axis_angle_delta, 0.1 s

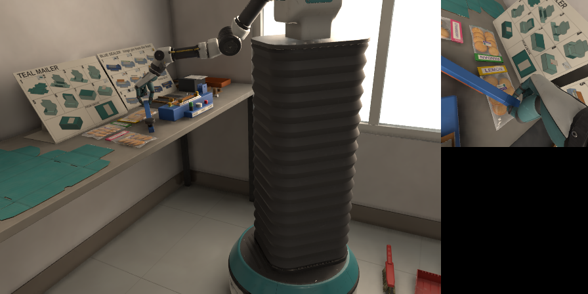R 535 -468 839, 0 1 -100, 100 1 0, 5, tips 16 33 124, 16 61 125, 7 45 63, -10 43 56, -22 42 51. Base. Camera 572 1204 1277, -20 -90 -38, -97 24 -5

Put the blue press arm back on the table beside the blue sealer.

position: 0.0 1.4 -0.5; rotation: -0.96 -0.23 -0.14 0.3; gripper: 0.0; thumb: 0.3 3.1 -1.4; index: 0.6 -2.9 -1.4; middle: 0.0 0.0 0.0; ring: 0.0 -0.1 0.0; little: 0.1 -0.1 0.1
base: 0.0 0.0 0.0
